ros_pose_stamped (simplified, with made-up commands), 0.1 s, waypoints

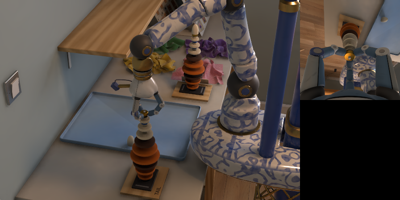R 342 256 292, -2 0 -100, -19 -98 0, 21, tips 0 -19 132, 16 9 132, -16 9 132. Base. Camera -99 1492 1184, 27 -80 -54, -95 -32 -1
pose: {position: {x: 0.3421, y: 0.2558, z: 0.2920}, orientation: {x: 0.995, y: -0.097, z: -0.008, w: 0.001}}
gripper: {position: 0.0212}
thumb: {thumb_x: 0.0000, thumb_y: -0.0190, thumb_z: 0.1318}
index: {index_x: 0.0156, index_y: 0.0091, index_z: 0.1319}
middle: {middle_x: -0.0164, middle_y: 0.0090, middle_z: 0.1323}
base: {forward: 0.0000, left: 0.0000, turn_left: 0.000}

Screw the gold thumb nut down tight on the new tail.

pose: {position: {x: 0.3421, y: 0.2567, z: 0.2924}, orientation: {x: 0.996, y: -0.092, z: -0.007, w: 0.001}}
gripper: {position: 0.0298}
thumb: {thumb_x: 0.0000, thumb_y: -0.0226, thumb_z: 0.1322}
index: {index_x: 0.0196, index_y: 0.0108, index_z: 0.1323}
middle: {middle_x: -0.0201, middle_y: 0.0110, middle_z: 0.1327}
base: {forward: 0.0002, left: 0.0000, turn_left: 0.000}
